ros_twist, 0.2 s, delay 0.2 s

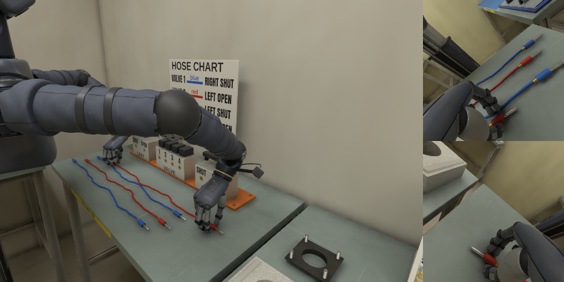R 468 -355 15, 0 1 -100, -98 -19 -1, 22, tips 15 28 124, 23 65 125, 6 65 125, -10 40 66, -22 39 59. L 347 264 18, -1 0 -100, 98 18 -1, 20, tips 14 -29 124, 24 -64 125, 6 -64 124, -10 -40 66, -21 -39 59. Base. Camera 125 -841 465, 54 78 -31, 82 -57 1

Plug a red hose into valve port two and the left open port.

right_twist: {linear: {x: 0.000, y: 0.000, z: 0.000}, angular: {x: 0.00, y: 0.00, z: 0.00}}
right_gripper: {position: 0.012}
right_thumb: {thumb_x: 0.000, thumb_y: 0.012, thumb_z: 0.000}
right_index: {index_x: 0.000, index_y: -0.010, index_z: 0.000}
right_middle: {middle_x: 0.000, middle_y: -0.013, middle_z: 0.000}
right_ring: {ring_x: 0.000, ring_y: 0.000, ring_z: 0.000}
right_little: {little_x: 0.000, little_y: 0.000, little_z: 0.000}
left_twist: {linear: {x: 0.000, y: 0.000, z: 0.000}, angular: {x: 0.00, y: 0.00, z: 0.00}}
left_gripper: {position: 0.013}
left_thumb: {thumb_x: 0.002, thumb_y: -0.010, thumb_z: 0.000}
left_index: {index_x: 0.000, index_y: 0.013, index_z: -0.002}
left_middle: {middle_x: 0.000, middle_y: 0.012, middle_z: 0.000}
left_ring: {ring_x: 0.000, ring_y: 0.000, ring_z: 0.000}
left_little: {little_x: 0.000, little_y: 0.000, little_z: 0.000}
cmd_vel: {linear: {x: 0.000, y: 0.000}, angular: {z: 0.00}}
